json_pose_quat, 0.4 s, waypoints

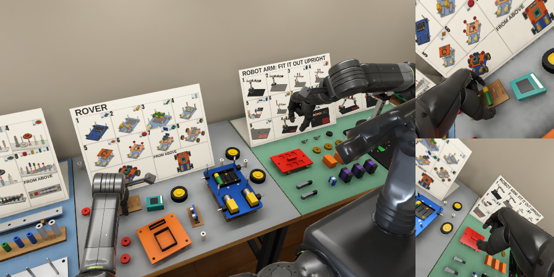R 424 -129 243, 0 0 -100, 99 -11 0, 18, tips 15 24 124, 15 70 125, 7 43 74, -10 40 66, -21 39 59. L 572 393 21, 0 0 -100, -99 16 0, 42, tips 15 -8 124, 15 -85 125, 6 -44 74, -10 -40 66, -21 -39 60. Base. Camera -50 439 758, 67 -37 -64, -48 -88 0
{"right": {"position": [0.424, -0.129, 0.243], "rotation": [0.000, 0.745, 0.667, 0.001], "gripper": 0.018, "thumb": [0.015, 0.024, 0.124], "index": [0.015, 0.070, 0.125], "middle": [0.007, 0.043, 0.074], "ring": [-0.010, 0.040, 0.066], "little": [-0.021, 0.039, 0.059]}, "left": {"position": [0.572, 0.393, 0.021], "rotation": [0.001, -0.647, 0.762, 0.000], "gripper": 0.042, "thumb": [0.015, -0.008, 0.124], "index": [0.015, -0.085, 0.125], "middle": [0.006, -0.044, 0.074], "ring": [-0.010, -0.040, 0.066], "little": [-0.021, -0.039, 0.060]}, "base": [0.000, 0.000, 0.000]}

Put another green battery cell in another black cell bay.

{"right": {"rotation": [-0.005, 0.744, 0.668, 0.007], "gripper": 0.019, "thumb": [0.015, 0.023, 0.124], "middle": [0.006, 0.044, 0.074], "little": [-0.021, 0.039, 0.060]}, "left": {"rotation": [0.002, -0.650, 0.760, 0.000], "gripper": 0.031, "thumb": [0.015, -0.015, 0.124], "index": [0.015, -0.076, 0.125], "middle": [0.006, -0.044, 0.075], "little": [-0.021, -0.039, 0.059]}}
